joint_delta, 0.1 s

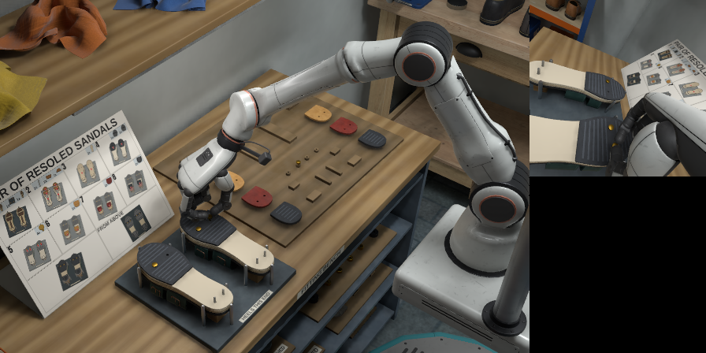R joints -19 30 98 32 40 -83, 624 296 909, -5 -4 -100, 49 87 -6, 0, tips 25 52 155, 26 79 157, 9 64 89, -15 61 79, -31 59 72. Torso joints 516. Base. Camera -233 1222 2130, 45 -60 -66, -79 -61 2

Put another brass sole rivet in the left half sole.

R501505495500506499500t501508496i501493497m500500500r500500500l501500500 B500500500
